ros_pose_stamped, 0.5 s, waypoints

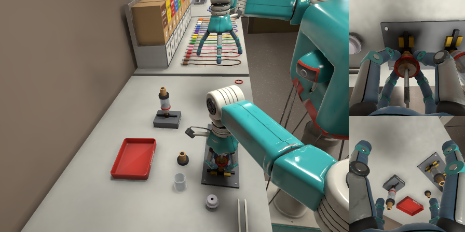R 416 -48 256, 0 0 -100, 0 100 0, 126, tips 0 -73 123, 72 0 123, 0 72 123, -72 0 123. L 403 285 61, 0 0 -100, 67 -74 0, 32, tips 0 23 122, 22 0 123, 0 -23 123, -23 0 123. Base. Camera 425 689 564, 19 -76 -63, -98 -16 -10
right_pose: {position: {x: 0.4165, y: -0.0485, z: 0.2559}, orientation: {x: 0.000, y: -1.000, z: 0.000, w: 0.001}}
right_gripper: {position: 0.1261}
right_thumb: {thumb_x: 0.0000, thumb_y: -0.0726, thumb_z: 0.1232}
right_index: {index_x: 0.0724, index_y: 0.0000, index_z: 0.1233}
right_middle: {middle_x: 0.0000, middle_y: 0.0724, middle_z: 0.1233}
right_ring: {ring_x: -0.0724, ring_y: 0.0000, ring_z: 0.1233}
left_pose: {position: {x: 0.4032, y: 0.2855, z: 0.0607}, orientation: {x: -0.934, y: -0.357, z: 0.001, w: 0.000}}
left_gripper: {position: 0.0318}
left_thumb: {thumb_x: 0.0000, thumb_y: 0.0226, thumb_z: 0.1225}
left_index: {index_x: 0.0223, index_y: 0.0000, index_z: 0.1227}
left_middle: {middle_x: 0.0000, middle_y: -0.0226, middle_z: 0.1226}
left_ring: {ring_x: -0.0228, ring_y: 0.0000, ring_z: 0.1225}
base: {forward: 0.0000, left: 0.0000, turn_left: 0.000}

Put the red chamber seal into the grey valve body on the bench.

right_pose: {position: {x: 0.4164, y: -0.0485, z: 0.2560}, orientation: {x: 0.000, y: -1.000, z: 0.000, w: 0.001}}
left_pose: {position: {x: 0.4030, y: 0.2850, z: 0.0626}, orientation: {x: -0.934, y: -0.357, z: 0.000, w: 0.000}}
left_gripper: {position: 0.0172}
left_thumb: {thumb_x: 0.0000, thumb_y: 0.0140, thumb_z: 0.1192}
left_index: {index_x: 0.0087, index_y: 0.0000, index_z: 0.1171}
left_middle: {middle_x: 0.0000, middle_y: -0.0106, middle_z: 0.1175}
left_ring: {ring_x: -0.0107, ring_y: 0.0000, ring_z: 0.1175}
base: {forward: 0.0003, left: 0.0000, turn_left: 0.000}
